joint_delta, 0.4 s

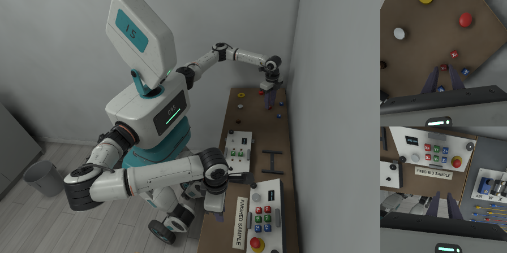R joints 128 42 -121 97 -63 83 28, 468 -230 169, 0 0 -100, 32 -95 0, 23. L joints 72 87 -76 94 -91 86 -15, 386 534 28, 0 0 -100, 38 93 0, 33. Torso joints 250. Base. Camera 664 -516 868, -48 57 -67, 84 53 -16

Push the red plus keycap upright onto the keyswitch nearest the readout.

L488499493498498481499476 B500500500
